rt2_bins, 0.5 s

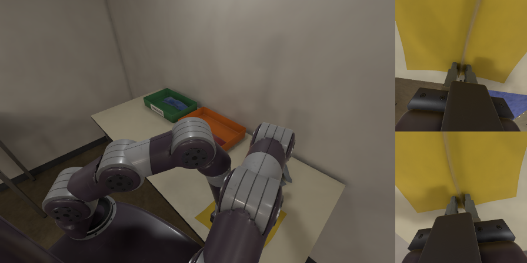R 516 -195 14, 0 0 -100, 30 96 0, 21. L 290 -124 14, 0 0 -100, -29 -96 0, 22. Base. Camera -16 -210 760, 67 40 -62, 49 -87 -3

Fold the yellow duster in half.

0 128 128 127 128 128 128 214 128 128 128 128 128 128 216 128 128 128
